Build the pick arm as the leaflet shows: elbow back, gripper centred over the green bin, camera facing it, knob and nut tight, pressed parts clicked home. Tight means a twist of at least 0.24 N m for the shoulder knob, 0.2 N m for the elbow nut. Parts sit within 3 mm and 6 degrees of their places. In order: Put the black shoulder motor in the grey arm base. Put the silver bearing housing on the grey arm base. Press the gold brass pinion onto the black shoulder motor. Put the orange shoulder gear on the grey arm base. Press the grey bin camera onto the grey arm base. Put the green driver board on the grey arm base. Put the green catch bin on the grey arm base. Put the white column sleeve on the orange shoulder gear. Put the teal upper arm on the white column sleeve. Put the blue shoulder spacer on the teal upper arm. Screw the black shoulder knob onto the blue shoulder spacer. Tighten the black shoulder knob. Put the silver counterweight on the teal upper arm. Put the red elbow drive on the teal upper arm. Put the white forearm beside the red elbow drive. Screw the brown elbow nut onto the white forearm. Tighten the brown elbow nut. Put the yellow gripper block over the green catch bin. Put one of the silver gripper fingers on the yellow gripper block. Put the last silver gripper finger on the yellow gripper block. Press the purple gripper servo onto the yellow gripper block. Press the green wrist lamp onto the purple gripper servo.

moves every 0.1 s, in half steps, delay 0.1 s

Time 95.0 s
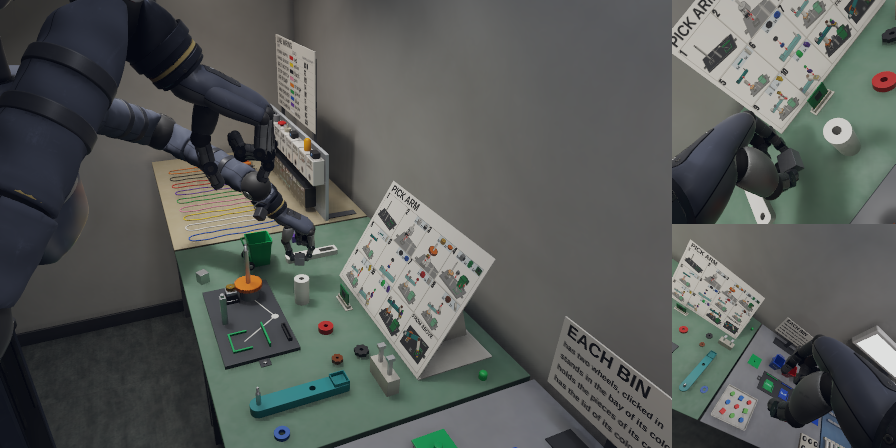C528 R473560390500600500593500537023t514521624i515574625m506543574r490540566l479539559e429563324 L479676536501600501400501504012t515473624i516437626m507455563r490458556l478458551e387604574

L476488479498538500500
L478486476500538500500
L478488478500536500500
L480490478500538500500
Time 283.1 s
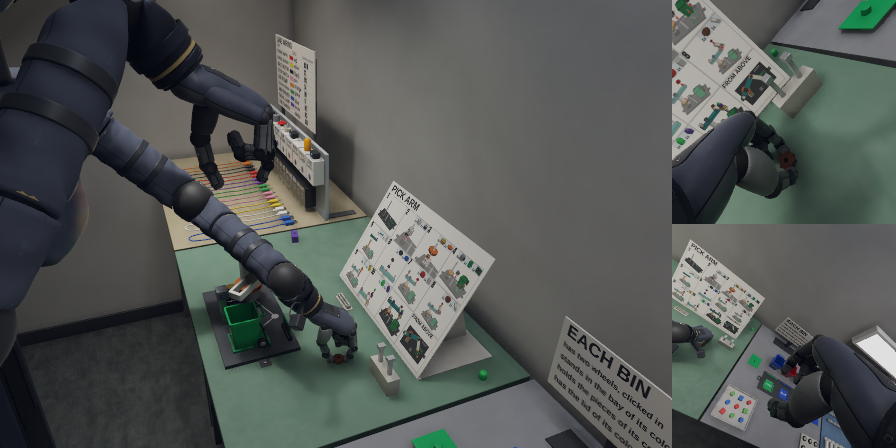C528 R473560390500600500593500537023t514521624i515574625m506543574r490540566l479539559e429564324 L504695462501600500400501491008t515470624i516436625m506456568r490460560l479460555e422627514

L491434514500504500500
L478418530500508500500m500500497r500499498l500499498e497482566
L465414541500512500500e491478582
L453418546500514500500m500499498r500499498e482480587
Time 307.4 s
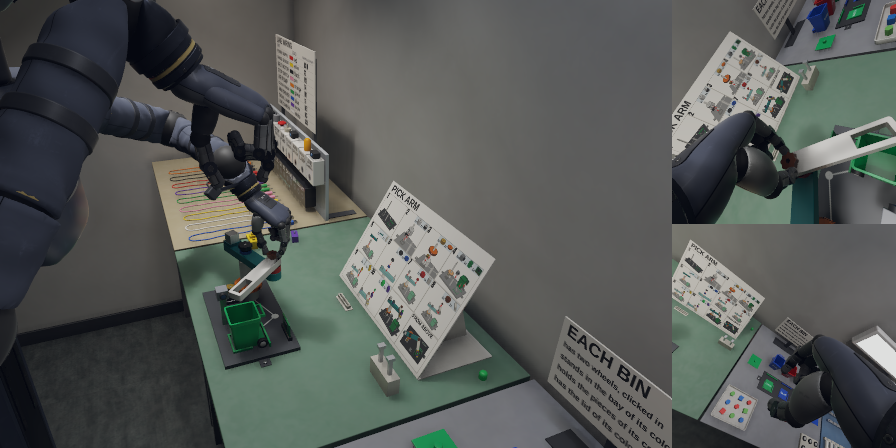C528 R473560390500600500593500537023t514521624i515574625m506543574r490540566l479539559e429564324 L467651499499600500412499547008t515470624i519437625m507456568r490460560l479461554e395599573

L500500498498580500500t504480493m500500497r500499498l500499498e520464506
L500500498500580500500t505481494m500500497
L500502500500582500500t503483495i503517494m500499498r499499499l500499499
L500502500500586500500t502484495i503516494m500499498r499499499l500499499
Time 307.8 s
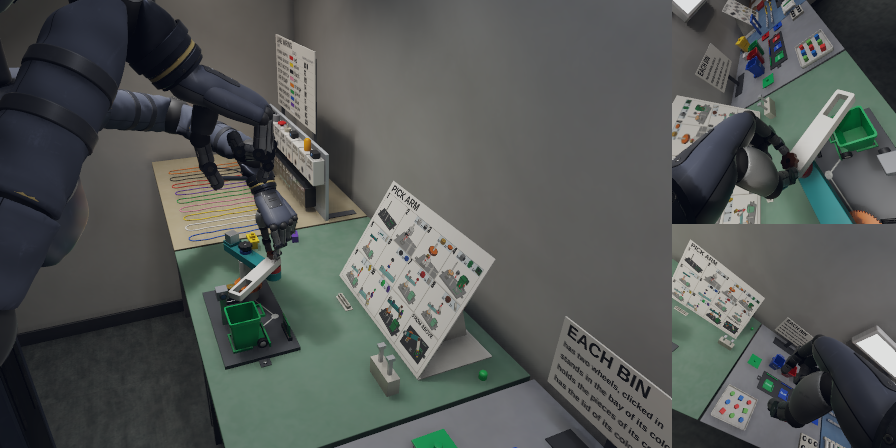C528 R473560390500600500593500537023t514521624i515574625m506543574r490540566l479539559e429564324 L467651499499600500455499589008t516470624i515437625m507456564r491459558l479460552e401595573

L500502498500588500500t500484495
L500502498500588500500t500483495i503517494r500499499l500499499
L500502498500588502500t500480493i503520492r500499499
L500502500500588502500t501477492i504523491r500498499e566498447
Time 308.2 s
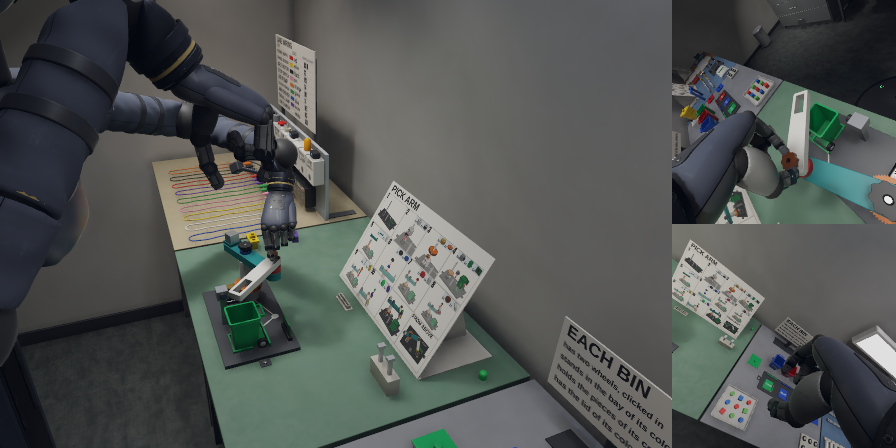C528 R473560390500600500593500537023t514521624i515574625m506543574r490540566l479539559e429564324 L467651499500600500527500596009t517470624i515437625m507455562r490458556l478458551e412597564

L500502500500588500500
L498500499500586500500t500476491i504524491e561482446
L498500499502586500500
L498500500502588500500
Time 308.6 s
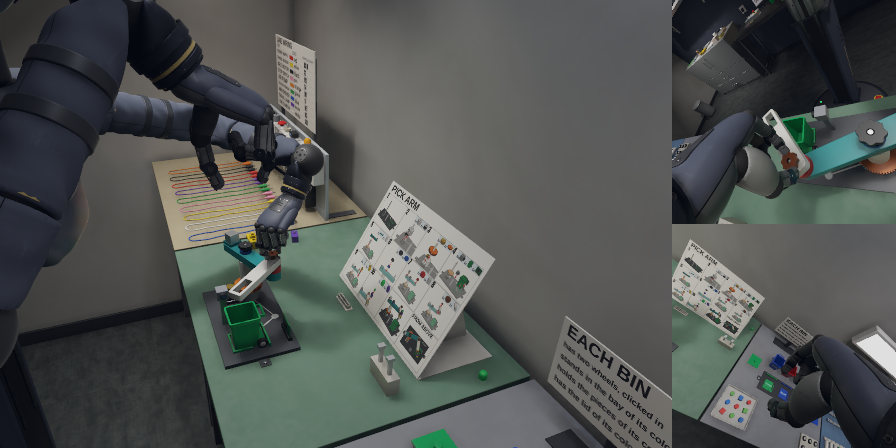C528 R473560390500600500593500537023t514521624i515574625m506543574r490540566l479539559e429564324 L467651499500600500575500566009t517470624i515437625m507455562r490457556l478458551e425594553

L500502500502588500500t500477492i504522491e547482446
L500500498502588500500t501479493i504521492e543456455
L500500498502584500500t500480494i503520493e540440460
L500500500502554500500t500481494i503519493
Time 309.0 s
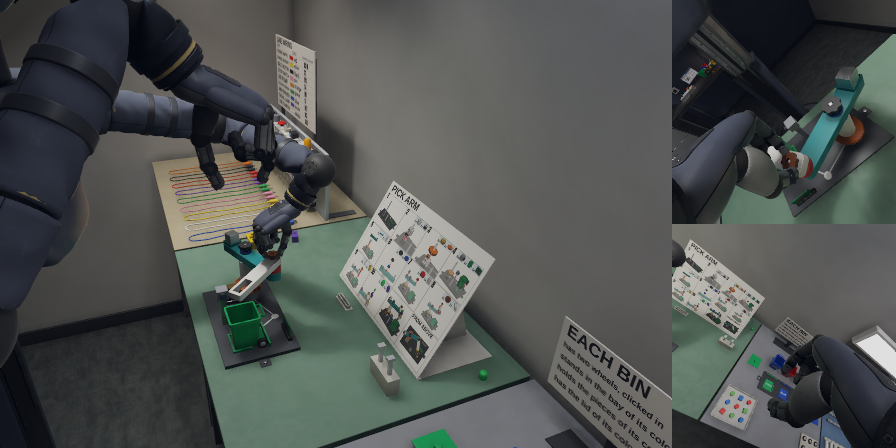C528 R473560390500600500593500537023t514521624i515574625m506543574r490540566l479539559e429564324 L467651498500600500600500507009t516470624i515437625m507455562r490457556l478458551e434586543

L500500500502520500500i503518493e510482489
Lt499483495i503518494
Li503517494
Lt499486496i502514496
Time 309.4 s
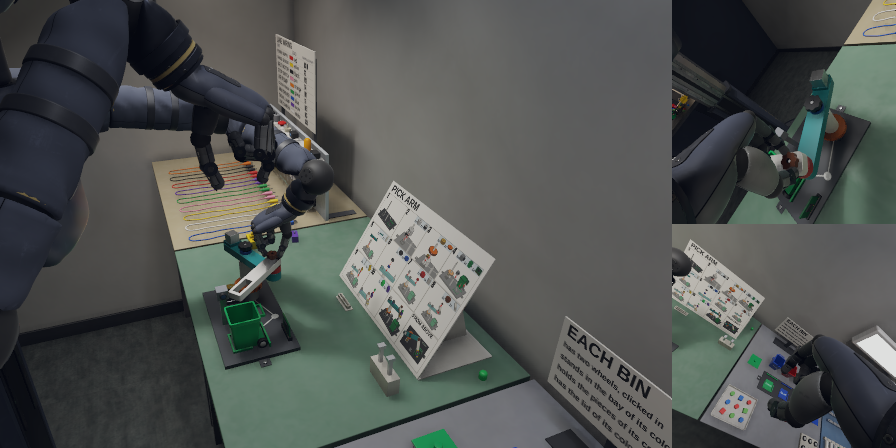C528 R473560390500600500593500537023t514521624i515574625m506543574r490540566l479539559e429564324 L467651499500600501600500490009t516471624i515437625m507455562r490457556l478458551e435583541

Lt500495499i501505499
Lt501500500i500499500
Lt501502500i500498500
Lt501503500i500497500
Lt500504500i500496500
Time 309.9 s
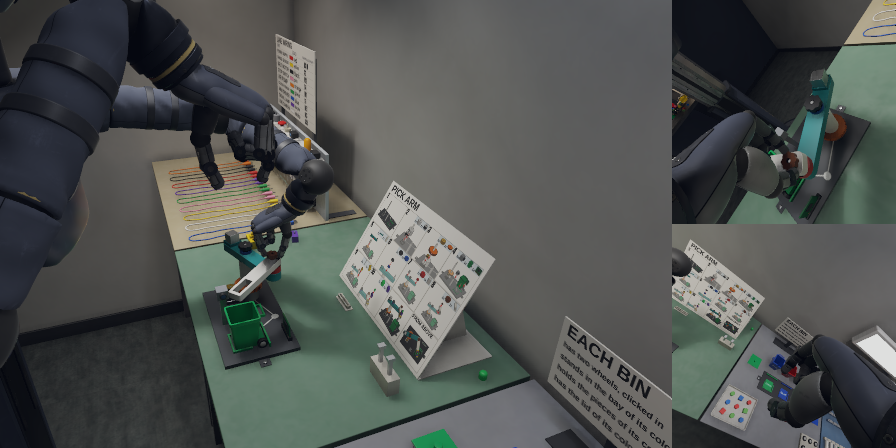C528 R473560390500600500593500537023t514521624i515574625m506543574r490540566l479539559e429564324 L467651498500600501600500490013t516473624i515434625m507455562r490457556l478458551e435583541

Lt499504500i500496500m500501505r500501502l500501501
Lm500502507r500502506l501502505
Lm500502508r500501504l500502504
Lm500500506r500503504l501502506
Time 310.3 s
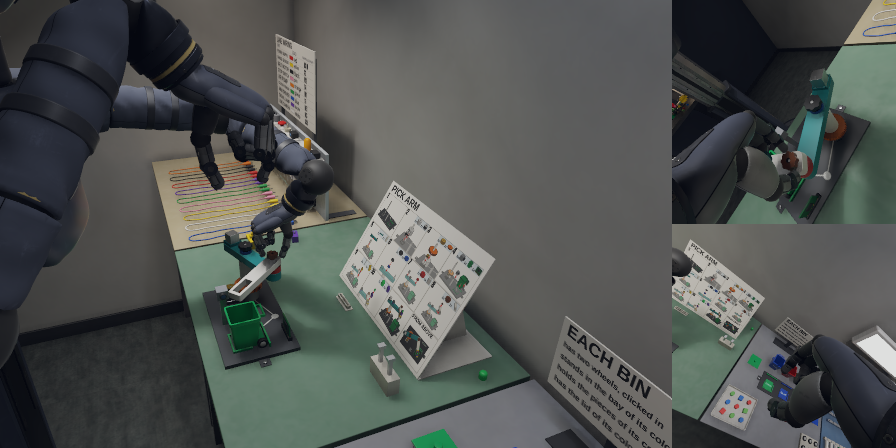C528 R473560390500600500593500537023t514521624i515574625m506543574r490540566l479539559e429564324 L467651498500600501600500490017t516476624i515430625m507457568r490459560l478460554e435584541

L500500500500496500500m499499505r500502504
L500496500500460500500m500500502l501501504
L499494502500420498500m500500502
L499496504500400498500r500500502e459508561
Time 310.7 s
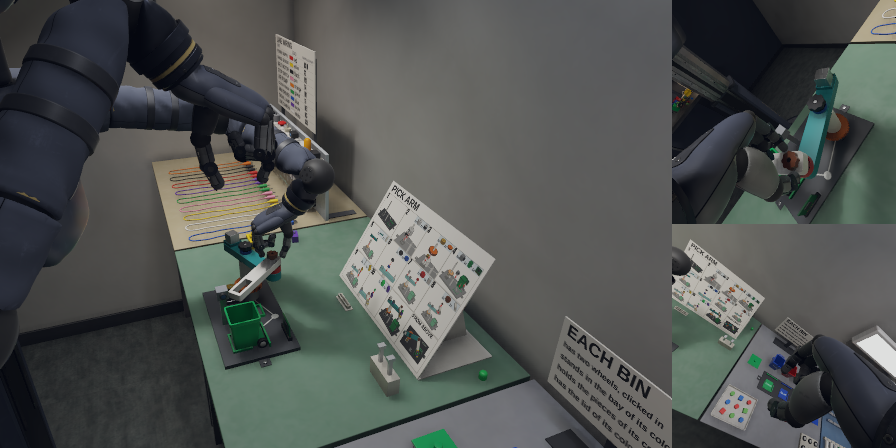C528 R473560390500600500593500537023t514521624i515574625m506543574r490540566l479539559e429564324 L467650498500600501599500511018t515477624i515430625m506457573r490461564l479461559e432585546

L499498504498394500500r500499501
L500498502498394500500r500499501e442506569
L500500500500394500500r500499501
L500498500500394498500e430494570
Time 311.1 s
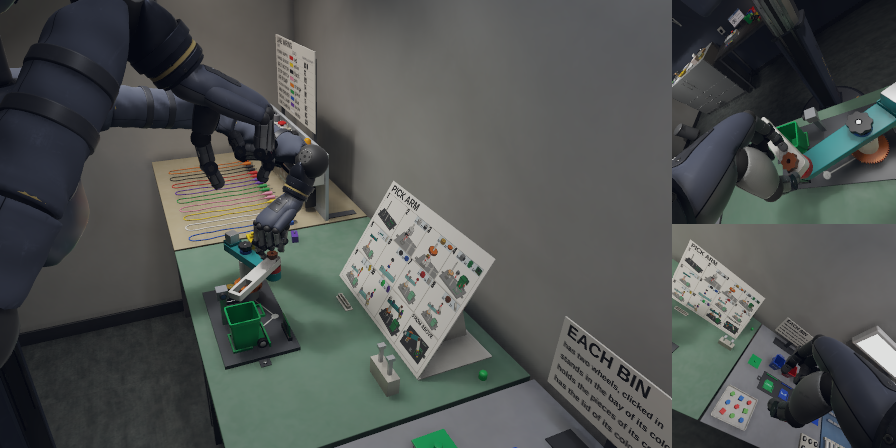C528 R473560390500600500593500537023t514521624i515574625m506543574r490540566l479539559e429564324 L467650499499600502554499584018t515477624i515430625m507457574r490460566l479461559e421586560

L498498500498396499500
L499498502498400499500
L499500502500406498500
L498500500500414498500e454476533
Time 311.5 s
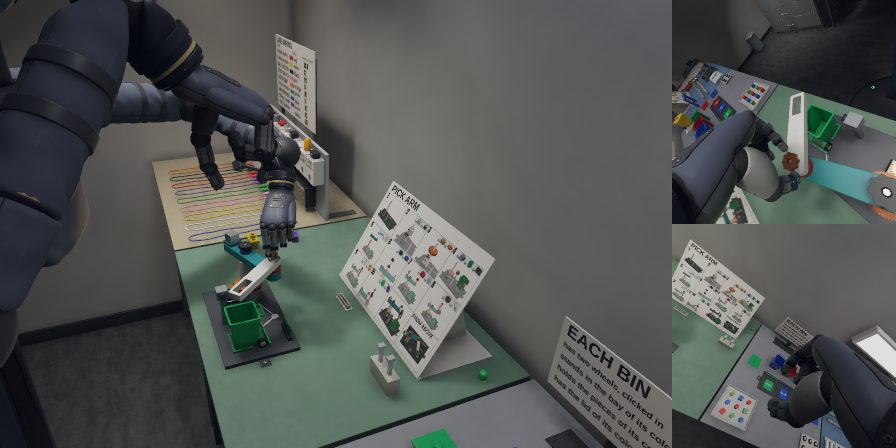C528 R473560390500600500593500537023t514521624i515574625m506543574r490540566l479539559e429564324 L467650499499600501490499600018t515477624i515430625m507457574r490460566l479461559e407584572

L500500498500424498500
L500500498498430500500
L498500499498432500500e480508509
L498500500500432500500
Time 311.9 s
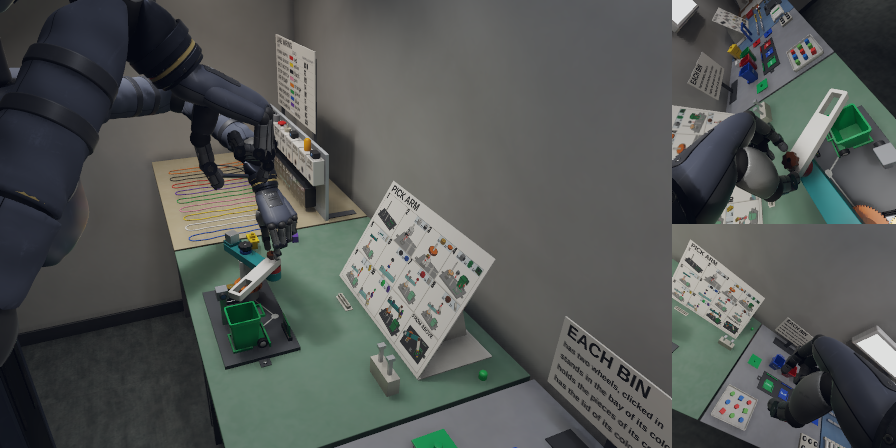C528 R473560390500600500593500537023t514521624i515574625m506543574r490540566l479539559e429564324 L467650499499600501438499578018t515477624i515430625m507457574r490460566l479461559e401581576

L500500500500430500500
L502500501500424500500
L502500501501414498500
L502498500501404498500
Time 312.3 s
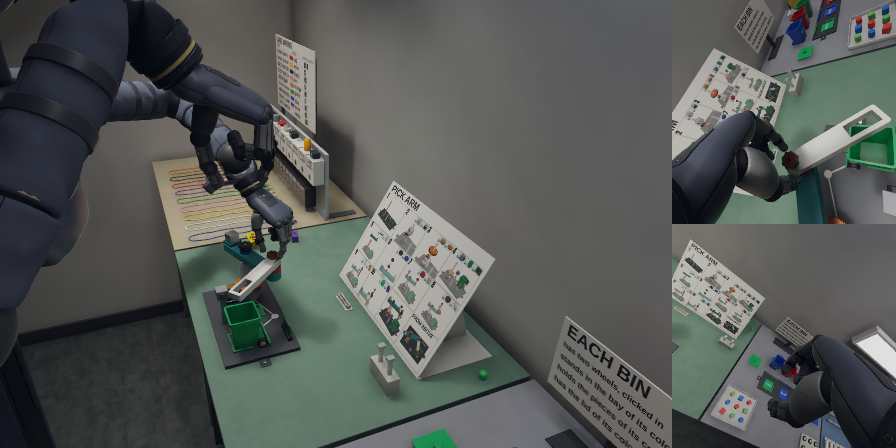C528 R473560390500600500593500537023t514521624i515574625m506543574r490540566l479539559e429564324 L467650499498600500406498534018t515477624i515430625m507457574r490460566l479461559e401588574

L502498500500398500500e553542455
L500502500500396500500
L500506500502394501500
L498508499502410501500e558540433
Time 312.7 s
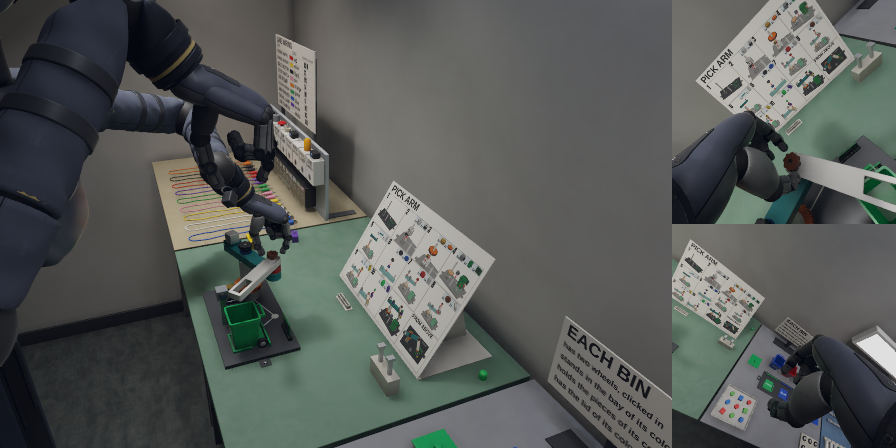C528 R473560390500600500593500537023t514521624i515574625m506543574r490540566l479539559e429564324 L467650499500600498409499459018t515477624i515430625m507457574r490460566l479461559e413599562

L498504499502452501500e532518462
hold
hold
hold
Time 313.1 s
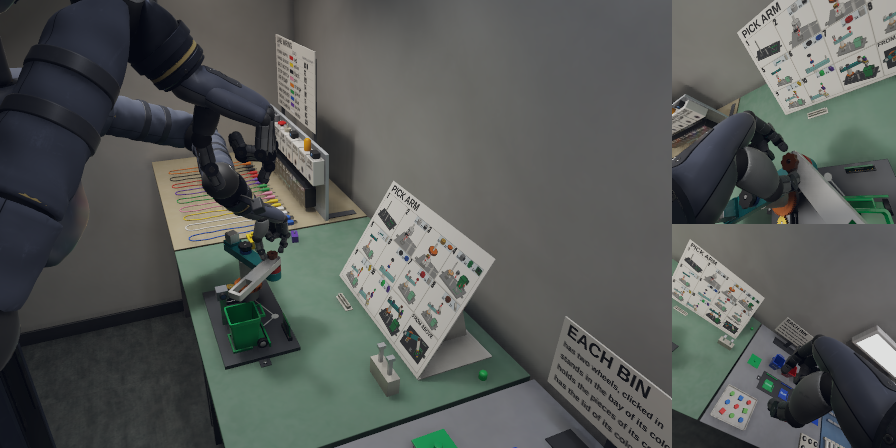C528 R473560390500600500593500537023t514521624i515574625m506543574r490540566l479539559e429564324 L467651499500600499426499433018t515477624i515430625m507457574r490460566l479461559e417601558

hold
L503502497502496501500
L503504497504494501500
L501502498502496500500
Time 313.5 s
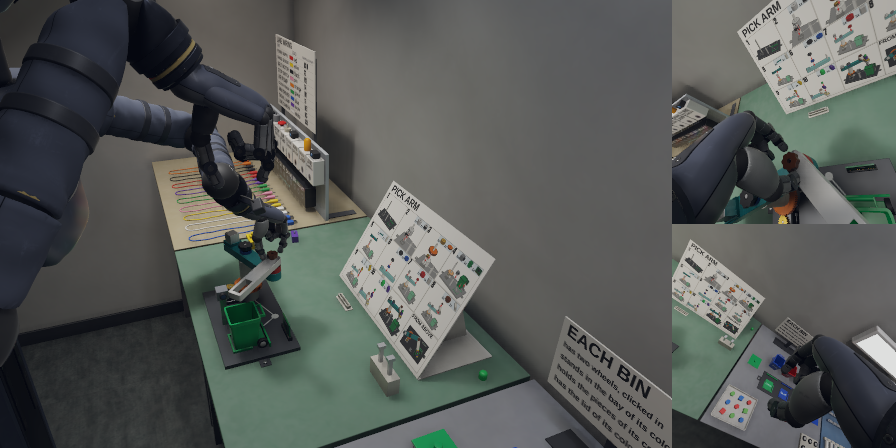C528 R473560390500600500593500537023t514521624i515574625m506543574r490540566l479539559e429564324 L467651499499600500427499432018t515477624i515430625m507457574r490460566l479461559e418602556

L500500500500498500500
hold
L500500500
Lt500496500i500504500
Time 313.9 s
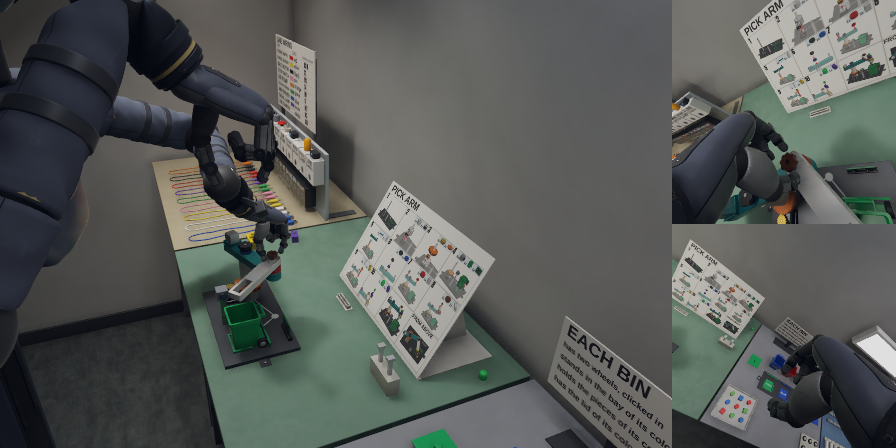C528 R473560390500600500593500537023t514521624i515574625m506543574r490540566l479539559e429564324 L467651499499600500428500431018t515477624i515430625m507457574r490460566l479461559e418602556

Lt500495500i500505500
Li500505500
Lt499496500i500505500
Lt500496499i500504499
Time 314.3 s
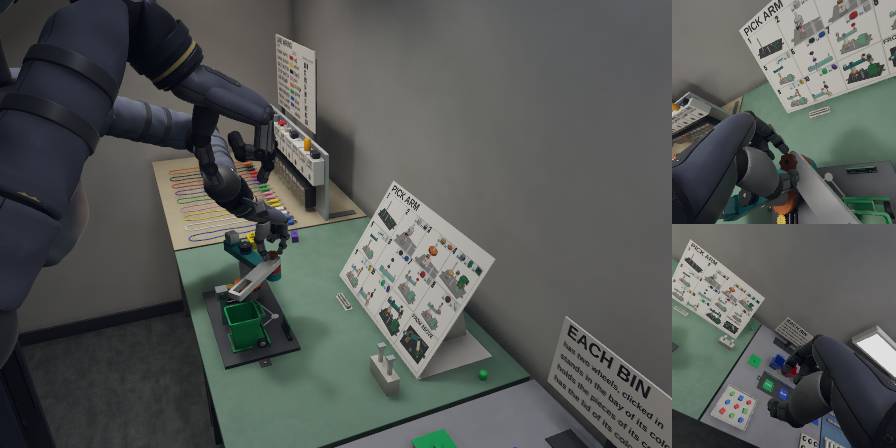C528 R473560390500600500593500537023t514521624i515574625m506543574r490540566l479539559e429564324 L467651499499600500428500431012t515473624i515435626m507457574r490460566l479461559e418602556

Lt501484495i502515495m500500498r500500498l500499498
L500500500500506500500t503473490i505526489m500500497r500500497l501500497
L500500500500538500500t503471488i505527488m500500497l501500497
L502500500500574500500t503470488i503528487m500500497r500500497l501500497
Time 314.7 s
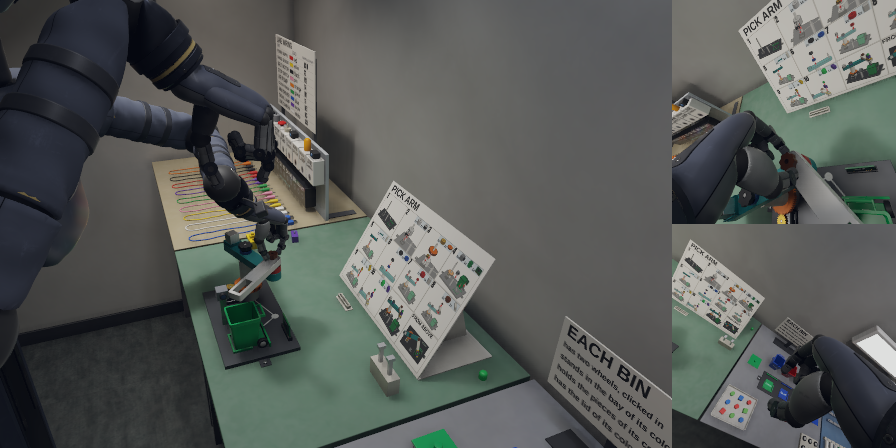C528 R473560390500600500593500537023t514521624i515574625m506543574r490540566l479539559e429564324 L467652499499600501424500435007t514470624i522438625m507457572r490460564l479461557e416601558

L501500498500590500500t508465484i499532483m500500497r500500497e451456563
L500500500500592500500t509466485i504531485m500500497l500500498
L498500500498594500500t506469487i505527488m500500497r500500497l500500498
L498500499498594499500t504473489i504523490m500500497l500500498e451454545
